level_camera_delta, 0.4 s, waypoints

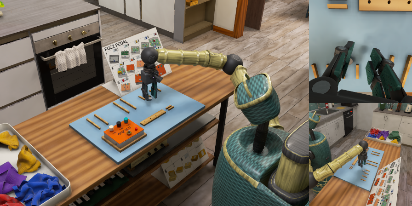R -25 999 1537, 0 100 0, -88 0 -48, 37. Base. Camera 1080, 0 57 83, 100 0 0

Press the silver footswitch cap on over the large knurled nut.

R509513535500469500500 B500500500
